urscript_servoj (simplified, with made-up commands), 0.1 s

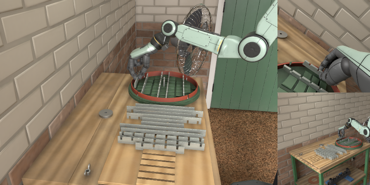R joints 41 18 84 17 -63 -24, 603 -352 59, 8 -2 -100, 94 -32 9, 0, tips 19 48 147, 30 67 150, 8 67 149, -14 51 67. Torso joints 768. Base. Camera 776 733 514, -14 -88 -44, -99 16 -1
servoj([0.7083, 0.3105, 1.4575, 0.2915, -1.0931, -0.4231])
rq_move(255)
set_thumb([0.019, 0.048, 0.147])
set_index([0.030, 0.067, 0.150])
set_middle([0.008, 0.067, 0.149])
set_ring([-0.014, 0.051, 0.067])
set_torso([0.768])
set_base([0.000, 0.000, 0.0000])

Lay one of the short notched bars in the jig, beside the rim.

servoj([0.7086, 0.3107, 1.4508, 0.2927, -1.0873, -0.4254])
set_thumb([0.020, 0.064, 0.142])
set_index([0.028, 0.059, 0.147])
set_middle([0.007, 0.060, 0.145])
set_ring([-0.014, 0.051, 0.068])
set_base([0.000, 0.000, -0.0001])
